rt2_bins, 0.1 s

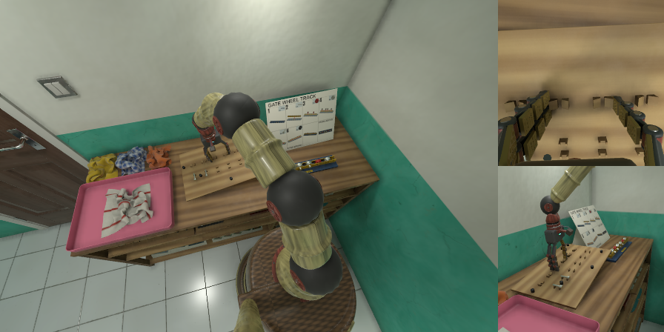R 668 186 61, -2 -14 -99, 5 -99 14, 92. Base. Camera 47 178 931, 50 -13 -86, -25 -97 0

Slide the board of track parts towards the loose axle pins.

0 129 130 128 129 128 126 100 128 128 128
